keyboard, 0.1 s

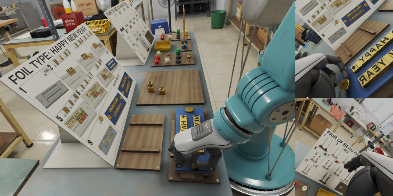R 79 60 954, 0 100 0, -92 0 38, 96, tips 15 -12 123, 21 106 124, 4 106 125. L 55 364 248, 0 100 0, 99 0 -12, 5, tips 8 -32 107, 28 -61 108, 6 -44 71. Base. Camera 379, -7 56 82, 99 13 0

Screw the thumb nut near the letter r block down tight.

L> thumb -3 4 0 index 2 -4 1
